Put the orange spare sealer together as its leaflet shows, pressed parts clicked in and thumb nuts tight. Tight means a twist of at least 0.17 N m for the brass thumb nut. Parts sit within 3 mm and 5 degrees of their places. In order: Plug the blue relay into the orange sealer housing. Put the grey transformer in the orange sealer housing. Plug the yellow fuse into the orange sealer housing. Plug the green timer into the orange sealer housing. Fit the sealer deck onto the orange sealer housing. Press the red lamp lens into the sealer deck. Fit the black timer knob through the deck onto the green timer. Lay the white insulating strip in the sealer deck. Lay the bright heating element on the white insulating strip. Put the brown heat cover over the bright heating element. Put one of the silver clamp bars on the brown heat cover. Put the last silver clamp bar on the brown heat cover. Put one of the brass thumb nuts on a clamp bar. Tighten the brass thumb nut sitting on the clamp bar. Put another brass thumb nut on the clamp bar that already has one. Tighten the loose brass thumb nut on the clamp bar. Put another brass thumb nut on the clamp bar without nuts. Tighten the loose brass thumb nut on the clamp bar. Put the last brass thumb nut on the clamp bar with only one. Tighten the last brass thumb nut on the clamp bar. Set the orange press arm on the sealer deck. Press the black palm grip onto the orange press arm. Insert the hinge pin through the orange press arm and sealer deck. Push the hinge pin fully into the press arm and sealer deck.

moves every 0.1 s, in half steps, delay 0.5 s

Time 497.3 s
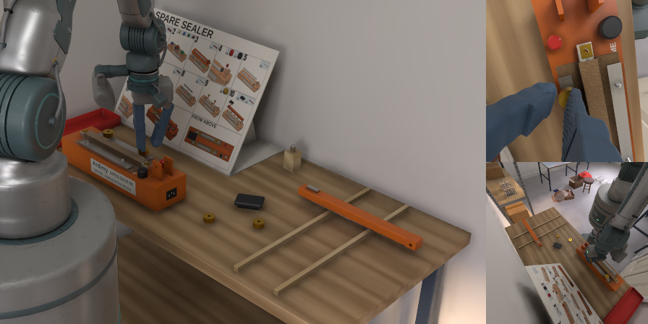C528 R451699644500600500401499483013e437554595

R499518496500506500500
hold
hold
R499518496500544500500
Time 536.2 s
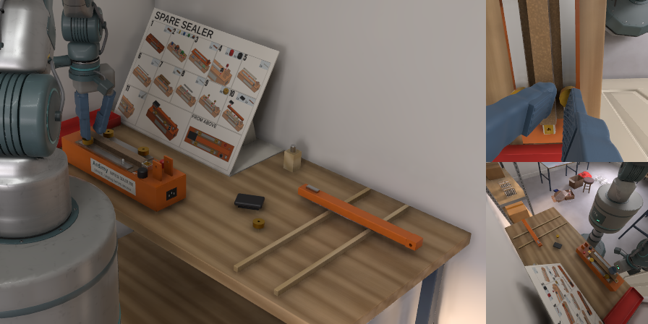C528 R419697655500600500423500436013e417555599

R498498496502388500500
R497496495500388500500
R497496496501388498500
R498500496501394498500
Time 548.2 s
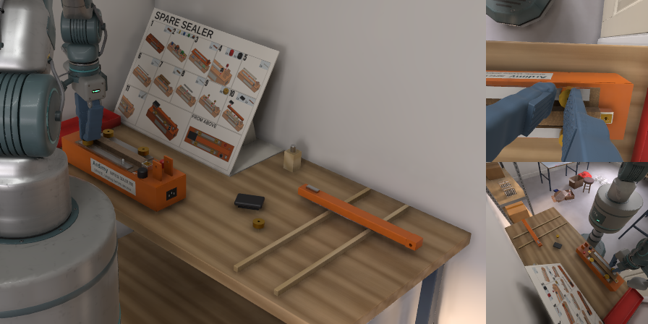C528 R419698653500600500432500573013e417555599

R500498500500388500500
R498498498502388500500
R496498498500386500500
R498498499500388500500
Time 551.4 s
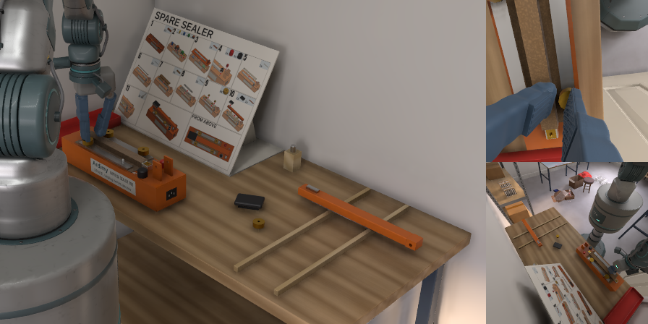C528 R419699654499600500402499481013e418556600

R498516497500616500500
R497516497500614500500
R497516498500614500500
R498516499500616500500
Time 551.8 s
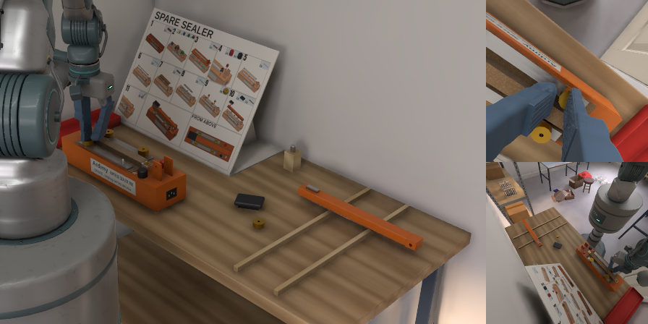C528 R419699653500600500418500557013e418556600

R498516500500616500500
R498516500500616500500
R498516501500614500500
R498516501500614500500
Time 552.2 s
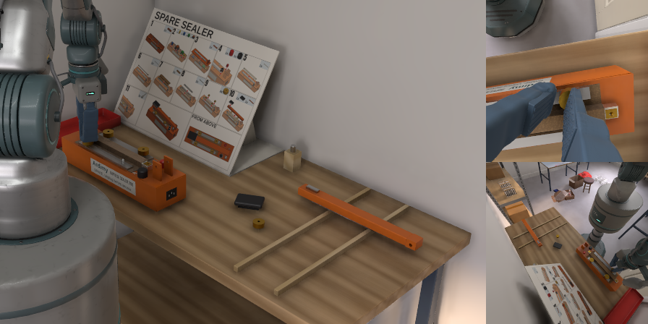C528 R419699653500600500485500599013e417556599

R498516501498616501500
R500516500499608502500
R500516500500570500500
R501516498500530500500
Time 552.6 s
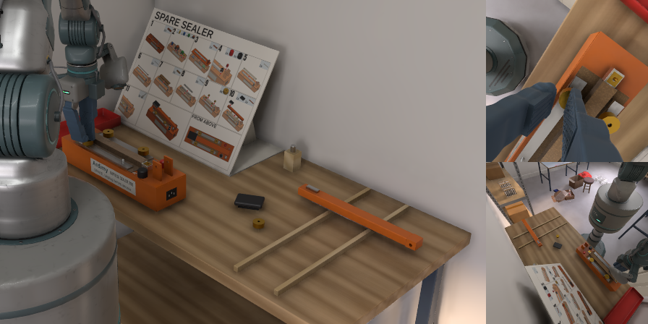C528 R418699653500600500553500585013e417556600

R500516498
hold
R500514498
R500504498
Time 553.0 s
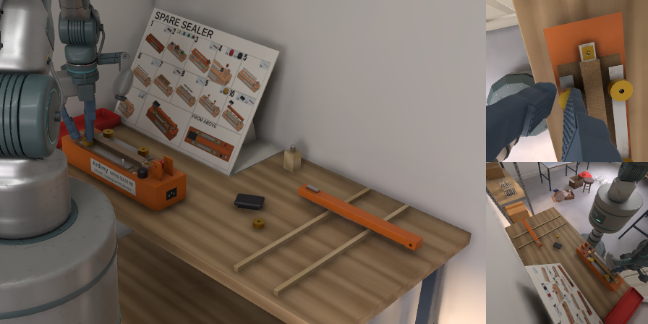C528 R418699654500600500597500525013e417556600

R500494498502492500500
R501492496502456500500
R501492494502416500500
R500494494500392500500
R501496494500388500500
R501498496500388500500
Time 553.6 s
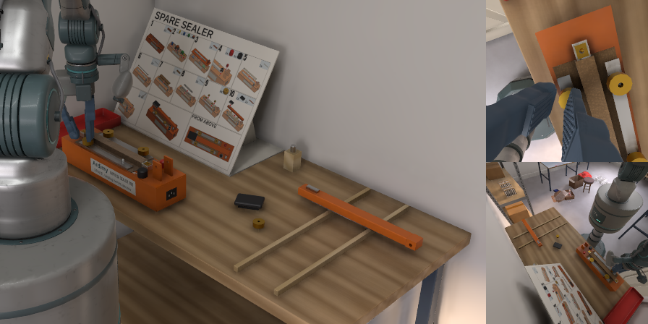C528 R418699654500600499598500520013e417556600

R502498496500388500500
R503498496502386499500
R503498497502386499500
R504498498500388500500
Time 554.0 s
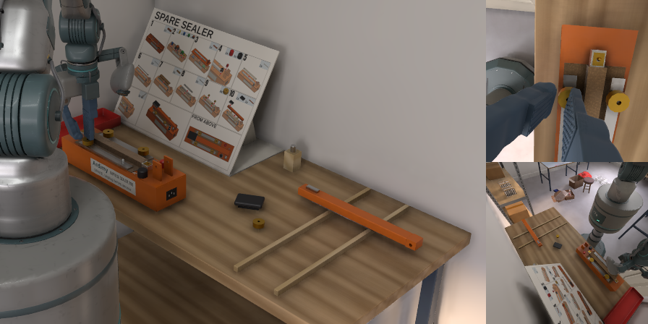C528 R418698654500600500576500564013e417555599

R504498499500388500500
R503498499500388500500
R501498498500388500500
R500496500500388500500
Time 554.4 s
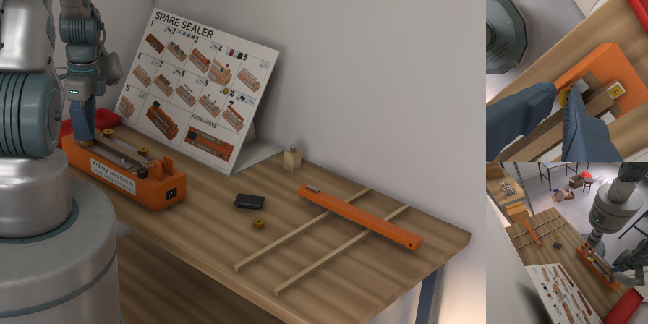C528 R418698653500600500496500600013e417555599

R501496502500388500500
R501496502500388500500
R500498500500388500500
R498498500500386500500
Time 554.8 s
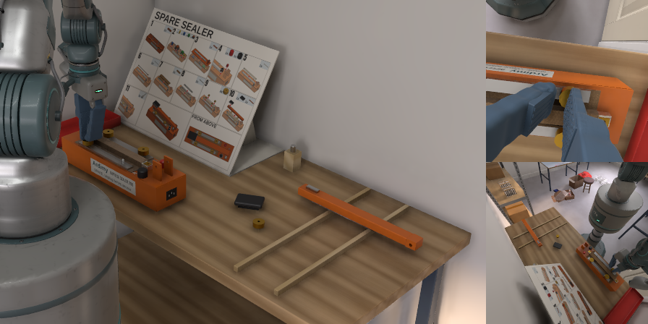C528 R419698653500600500425500566013e417555599

R498498500500386500500
R498498499500388500500
R498498499500388500500
R497498500500388500500
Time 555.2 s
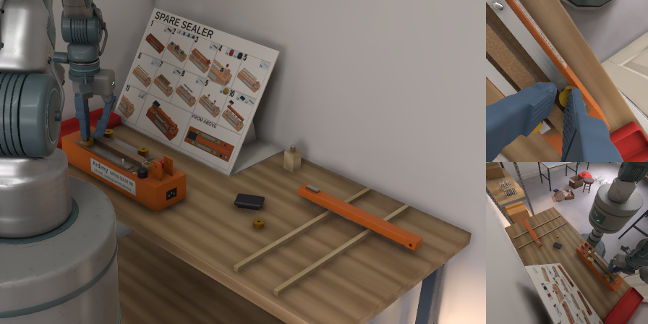C528 R419698654500600500400500492013e417555599

R497498499500388500500
R497498497500388500500
R497498496500388500500
R496498496500388500500
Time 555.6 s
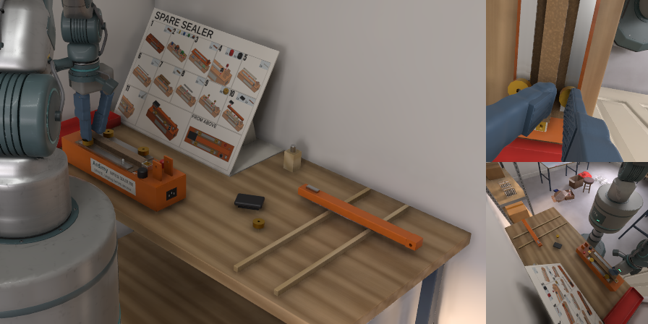C528 R419698655500600500438500422013e417555599

R497498497500388500500
R498498495501388498500
R499500494501394498500
R499508496500432500500
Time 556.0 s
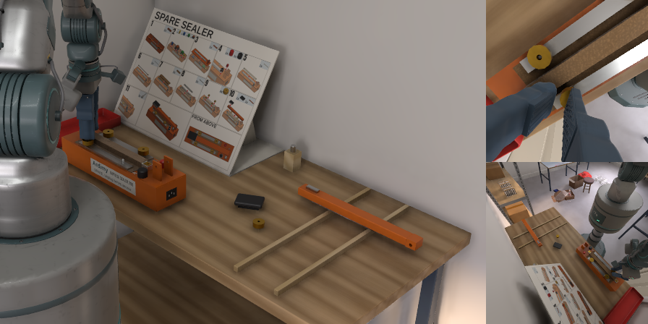C528 R419698655500600500503500400013e417556599

R498516497500474500500
R499516498
hold
hold
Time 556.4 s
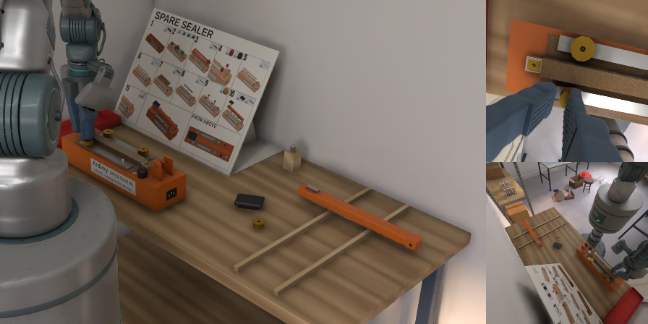C528 R418698654500600500581500441013e417556599

R499516498501536502500
R502516499501574502500
R502516499501592502500
R502516499500594500500
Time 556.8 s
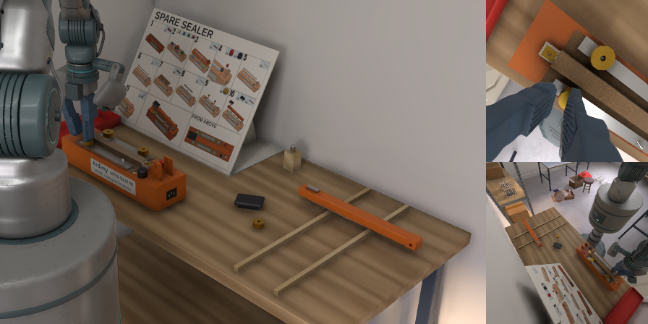C528 R418699654500600500591500459013e417556600

R501516499500594500500
R501516498500594500500
R501516498502594501500
R503516497502588501500
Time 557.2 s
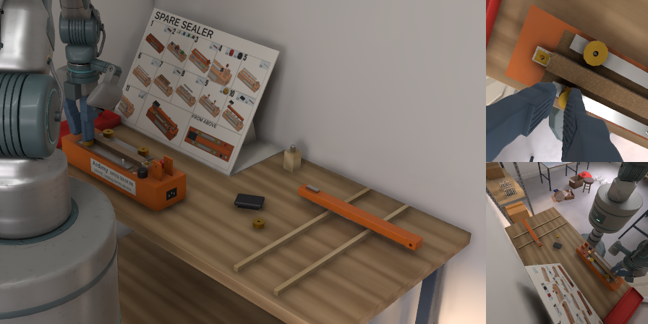C528 R418699654500600500573500432013e417556600

R502516498500558500500
hold
R497516496500506500500
hold
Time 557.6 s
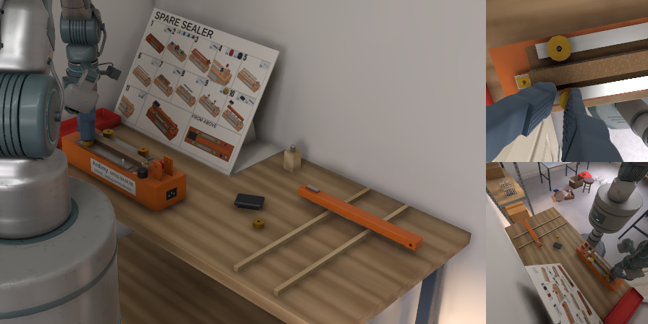C528 R418699655500600500517500402013e417556600

hold
R499516496502542500500
R499516496500584500500
R501516496500604502500
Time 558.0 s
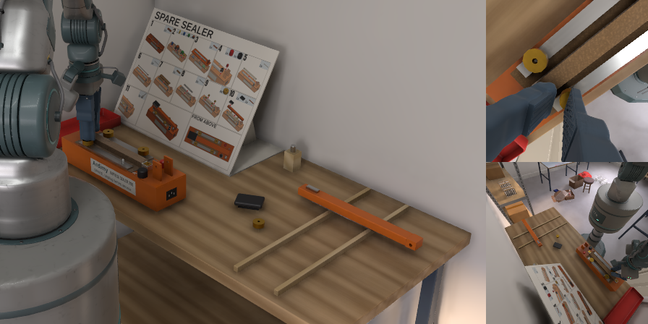C528 R419699655500600500485500401013e417557600

R501516497500606500500
R502516496500606500500
R500516492500606500500
R500516493500604500500
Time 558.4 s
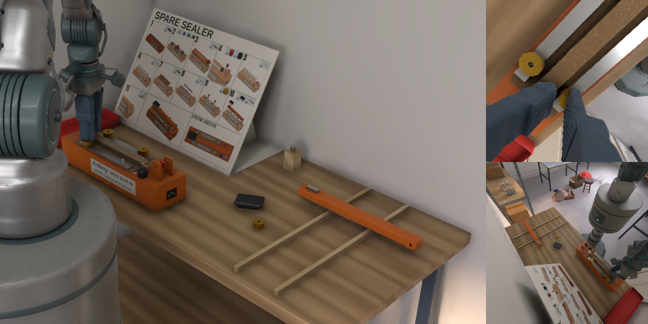C528 R419699655500600500467500406013e417556600

R498516490500604500500
R496516491500606500500
R496516490500600500500
R495516491500564502500
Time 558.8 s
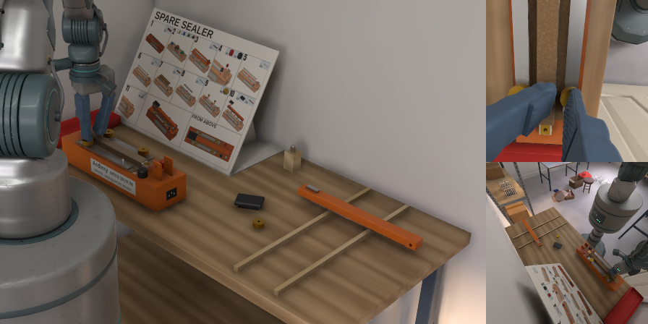C528 R420699655500600500408500460013e418556600

R496516493500526500500
R498516494500506500500
hold
hold
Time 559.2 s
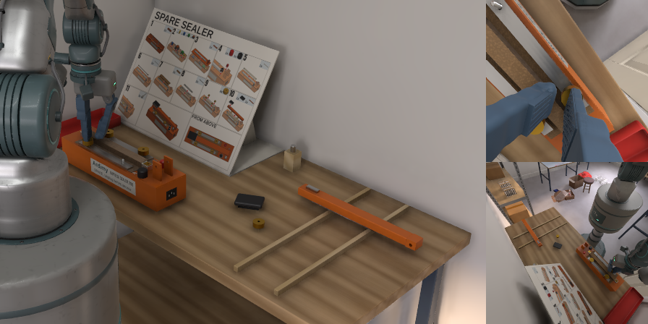C528 R420699654500600500405500531013e418556600

R496504495
R495492494500502500504
R491490495502502504500
R489492496503502507510
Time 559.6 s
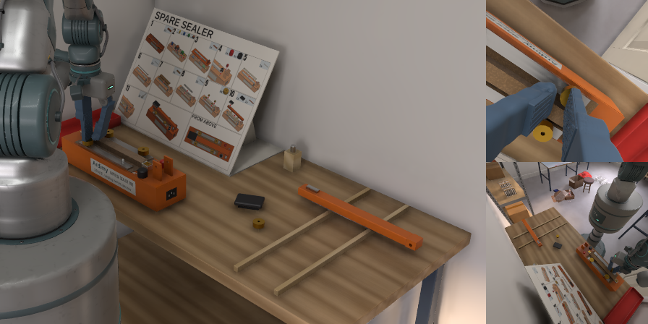C528 R420699654500600501409500541013e418556600

R487496495506502513500
R483498497507502514505
R481500498507502514500
R484502499506502512500
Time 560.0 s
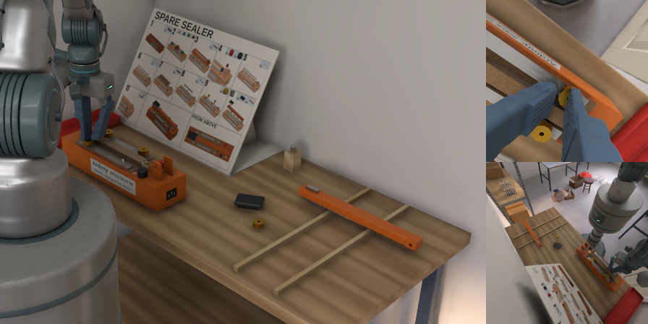C528 R419698654500600500409500541013e417556599

R490508499505502509500
R498512497
R501512497
R501506497
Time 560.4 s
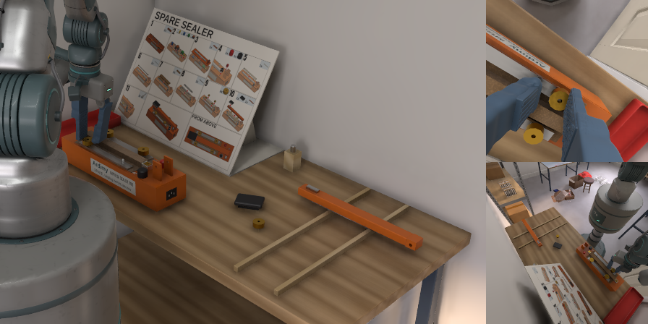C528 R415698654490599505410489542029e419554598

R501502497
hold
hold
hold
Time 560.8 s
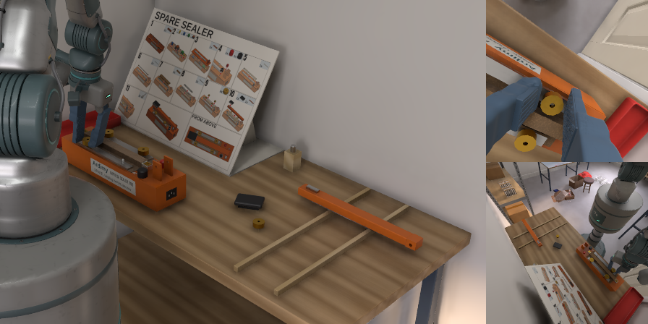C528 R414701654486599507411485543029e420556599

R500498496500500500495
R500498496500500500488
hold
hold
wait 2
